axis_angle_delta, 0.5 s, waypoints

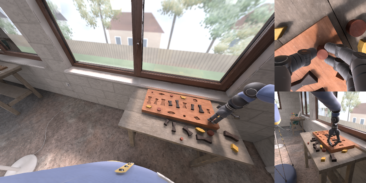R 686 -479 71, 3 8 -100, -82 58 2, 15, tips 0 -18 176, 15 19 177, -15 20 178. Base. Camera 133 14 787, 68 21 -71, 29 -96 -1

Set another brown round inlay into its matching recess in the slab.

position: 0.1 0.1 -0.4; rotation: -0.85 0.52 0.02 2.2; gripper: 0.0; thumb: 0.0 0.9 -0.4; index: 0.0 -0.7 -0.2; middle: 0.0 -0.8 -0.3
